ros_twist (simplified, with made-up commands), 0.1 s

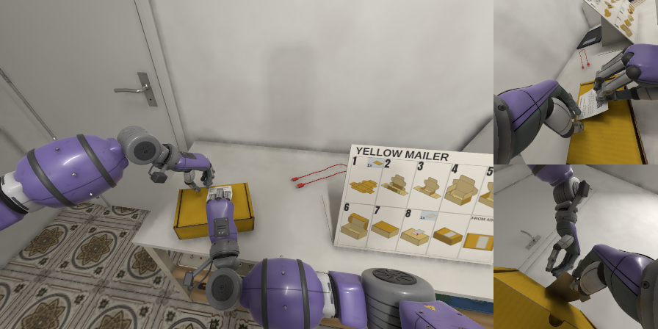R 495 113 884, 87 16 -47, 46 12 88, 0, tips 15 43 124, 21 53 125, 4 54 125, -12 48 121. L 542 169 886, 1 -1 -100, -68 74 -2, 15, tips 15 -32 124, 21 -61 126, 4 -62 125, -13 -62 122. Base. Camera 173 6 1312, 74 6 -66, 8 -100 0

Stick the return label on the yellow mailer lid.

right_twist: {linear: {x: -0.029, y: -0.001, z: -0.057}, angular: {x: 0.00, y: 0.00, z: 0.00}}
right_gripper: {position: 0.000}
right_thumb: {thumb_x: 0.000, thumb_y: 0.000, thumb_z: 0.000}
right_index: {index_x: 0.000, index_y: 0.000, index_z: 0.000}
right_middle: {middle_x: 0.000, middle_y: 0.000, middle_z: 0.000}
right_ring: {ring_x: 0.000, ring_y: 0.000, ring_z: 0.000}
left_twist: {linear: {x: 0.017, y: -0.084, z: -0.027}, angular: {x: 0.00, y: 0.00, z: 0.00}}
left_gripper: {position: 0.015}
left_thumb: {thumb_x: 0.000, thumb_y: 0.000, thumb_z: 0.000}
left_index: {index_x: 0.000, index_y: 0.000, index_z: 0.000}
left_middle: {middle_x: 0.000, middle_y: 0.000, middle_z: 0.000}
left_ring: {ring_x: 0.000, ring_y: 0.000, ring_z: 0.000}
cmd_vel: {linear: {x: 0.000, y: 0.000}, angular: {z: 0.00}}
